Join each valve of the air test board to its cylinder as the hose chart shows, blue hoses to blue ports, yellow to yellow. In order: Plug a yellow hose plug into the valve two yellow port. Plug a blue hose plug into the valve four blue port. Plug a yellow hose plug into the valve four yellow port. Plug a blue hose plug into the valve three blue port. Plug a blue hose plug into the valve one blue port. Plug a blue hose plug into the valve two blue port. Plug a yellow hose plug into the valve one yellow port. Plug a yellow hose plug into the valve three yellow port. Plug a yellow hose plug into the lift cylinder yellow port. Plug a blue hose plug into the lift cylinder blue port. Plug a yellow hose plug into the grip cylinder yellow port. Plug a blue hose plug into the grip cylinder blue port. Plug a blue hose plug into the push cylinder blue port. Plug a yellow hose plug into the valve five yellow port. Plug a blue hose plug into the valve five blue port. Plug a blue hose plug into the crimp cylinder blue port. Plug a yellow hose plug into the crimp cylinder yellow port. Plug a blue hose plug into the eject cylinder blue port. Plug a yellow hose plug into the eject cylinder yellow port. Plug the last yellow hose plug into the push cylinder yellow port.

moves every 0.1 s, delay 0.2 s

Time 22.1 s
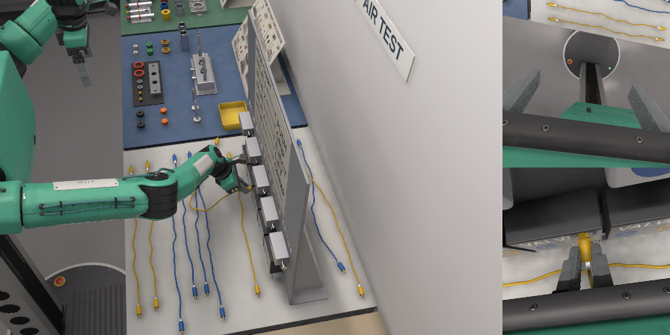C550 R497829501555583511519500402013e443734420 L397696492500600500520500402110e391669580

hold
hold
R510498500
R507498499
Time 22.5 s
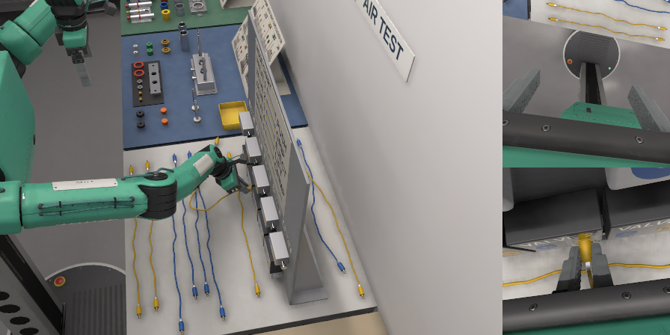C550 R497829501555583511519500402013e443734421 L397696492500600500520500402110e391669580

R505498499
R503498498
R500498498
R498499498
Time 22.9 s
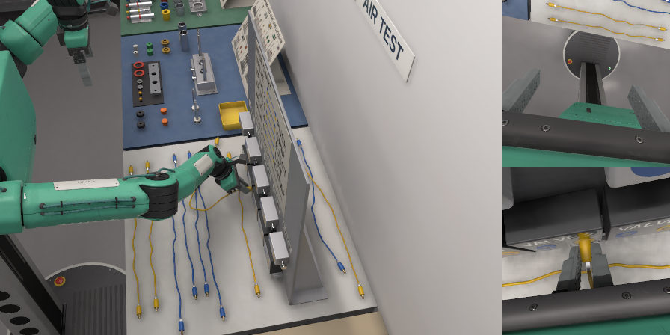C550 R497829501556582511520500402013e444733420 L397696492500600500520500402110e391669580

R495499497
R493499497
hold
R493499497
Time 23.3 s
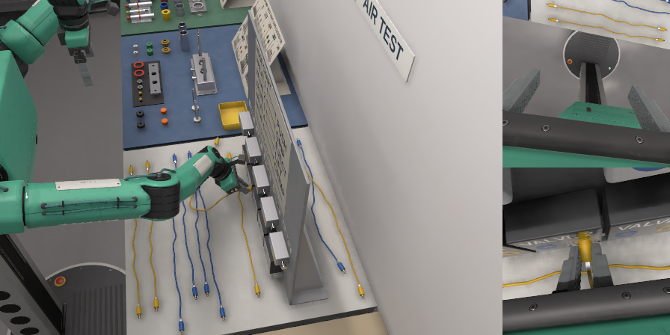C550 R497829501557581512520500402013e444733419 L398696493500600500520500402110e391669580

hold
hold
R494499497
hold
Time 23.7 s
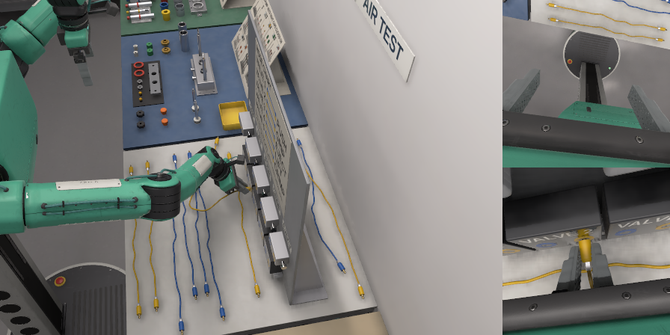C550 R496829501557581512520500402013e444733419 L397696492500600500520500402110e391669580

R494499497
R493500497
hold
hold
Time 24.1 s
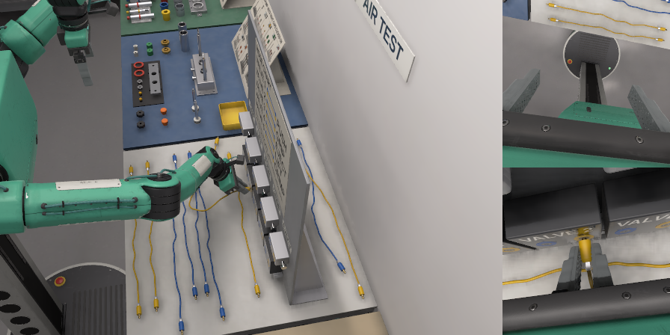C550 R495829501557581512520500402013e444733419 L397696492500600500520500402110e391669579

hold
hold
R501500498
R503500498
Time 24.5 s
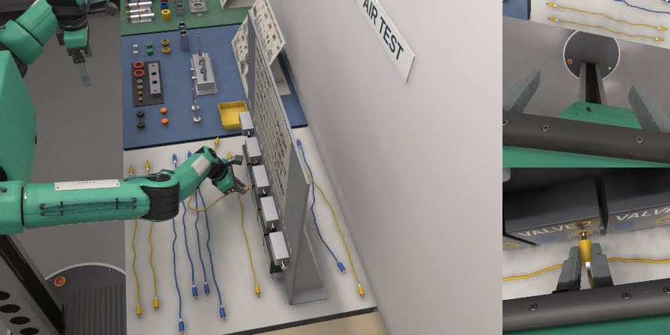C550 R494829501557581512520500402013e444733419 L397696492500600500520500402110e391669580

R504499498
R505499499
R506499499
R506499499
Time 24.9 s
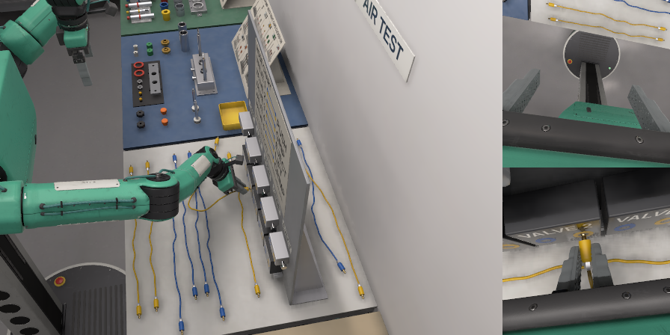C550 R495829501557582512520500402013e444733419 L397696492500600500520500402110e391669580

R507499500
R508499500
R509499500
R508499500
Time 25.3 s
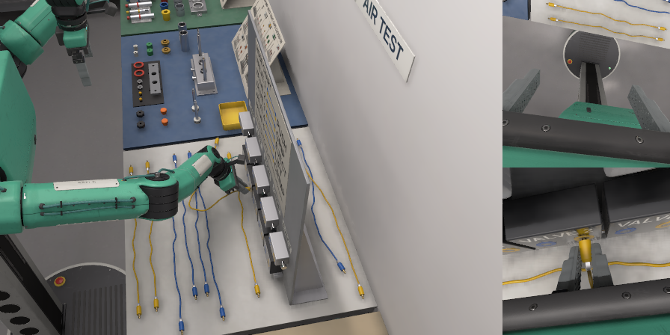C550 R497829501556582511520500402013e444733420 L397696492500600500520500402110e391669580

R507499499
hold
hold
R505499499
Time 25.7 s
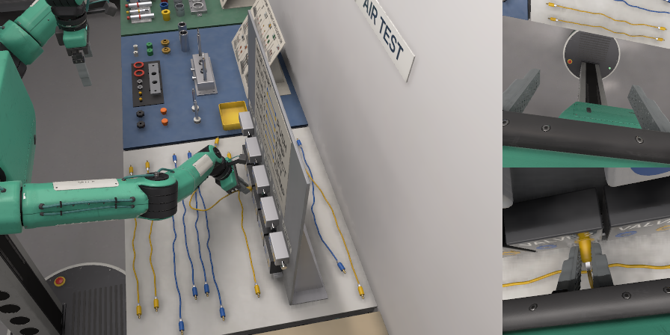C550 R497829501556582511520500402013e444734420 L397696492500600500520500402110e391669580

R503499499
R501499499
R499499498
R497499498
R496499498
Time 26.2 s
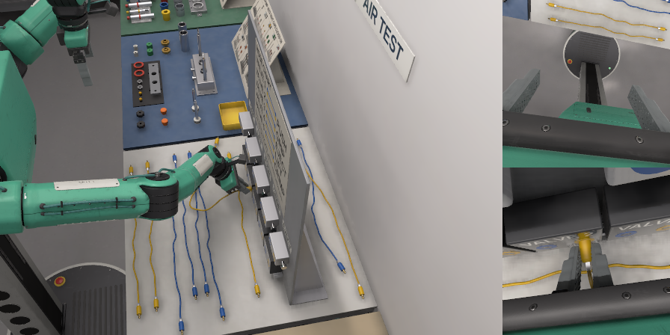C550 R497829501556582511519500402013e444733420 L397696492500600500520500402110e391669580

hold
hold
R496499498500500500515
hold
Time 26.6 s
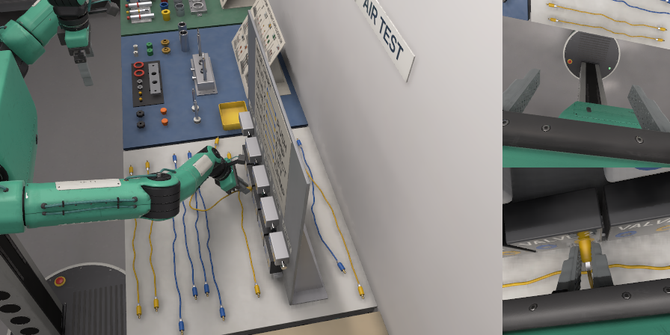C550 R497829501557581512520500402013e444733419 L397696492500600500520500402110e391669580

hold
hold
hold
hold
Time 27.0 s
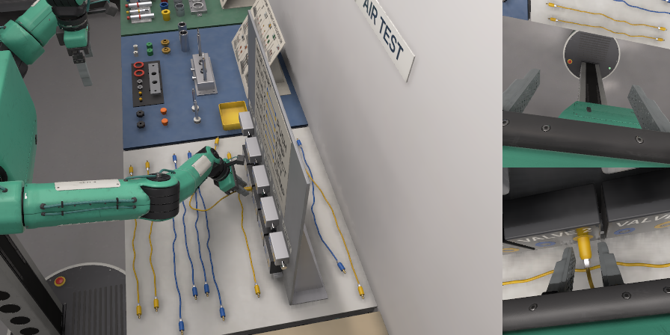C550 R496829501557581512520500402028e444733419 L397696492500600500520500402110e391669580

hold
hold
R494492497
R490486494
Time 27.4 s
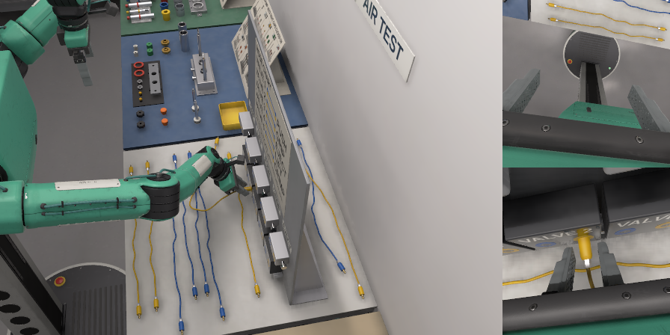C550 R496829501557581512520500402028e444733419 L397696492500600500520500402110e391669580

R487479487
R485477478500501500500
R482475468500505501500
R481477460500510501500
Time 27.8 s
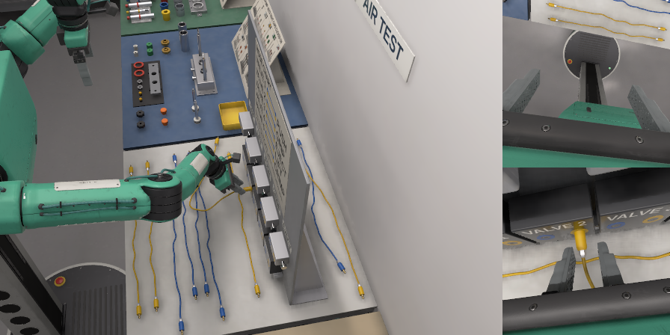C550 R492822496557581511519500402028e448727412 L397696492500600500520500402110e391669580

R484481457500514500500
R487487457500517500500
R489491459499518500500
R491493462499518500500
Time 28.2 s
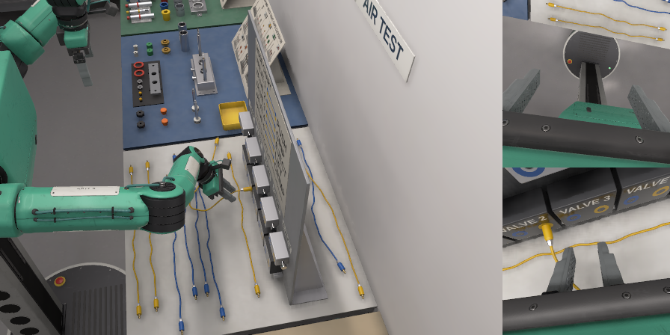C550 R485814480558581502501501400028e451720400 L397696492500600500520500402110e391669580

R492495465500519500500
R493496467500518500500
R494497468500518501500
R495496469500518500504
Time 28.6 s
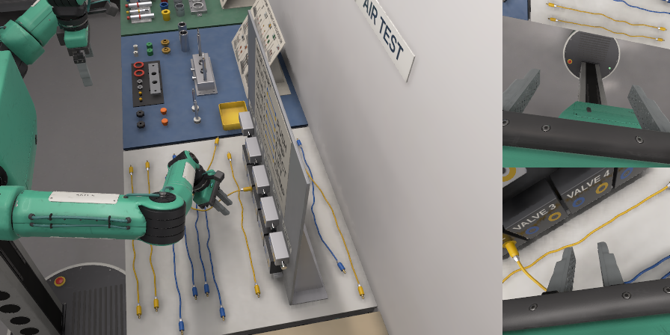C550 R482812465556581487476501403028e451719393 L397696492500600500520500402110e391669580

R495497469499518500500e500500490
R495499468499518500497
R496499468500518500500
R496499468500518500500
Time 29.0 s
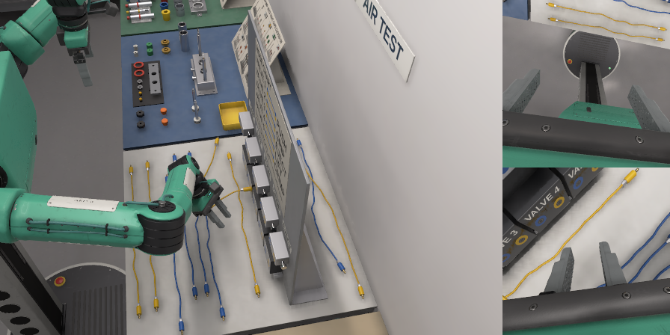C550 R481811452551581472452500412030e451719387 L397696492500600500520500402110e391669580

R497500469500518500500
R498501470500517500500
R497502469500518500500
R495502469500518500505
